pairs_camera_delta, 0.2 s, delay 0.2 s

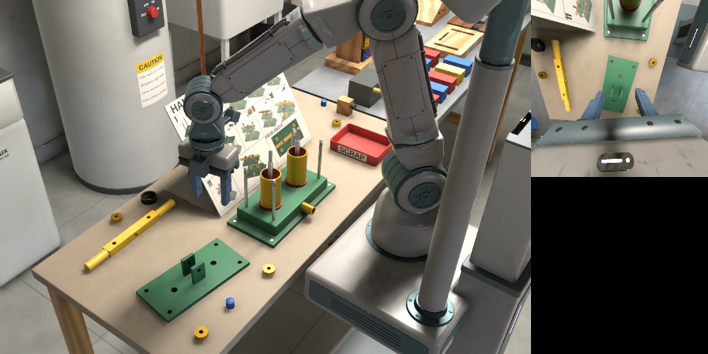R -110 35 1204, 0 78 62, 90 27 -35, 56. Base. Camera 965, 0 -79 -61

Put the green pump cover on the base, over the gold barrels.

position x=-37 y=+66 z=-5 rotation rx=-0.2 ry=+12.3 rz=+10.1 | base forward=+0 left=+0 turn_left=+0.0
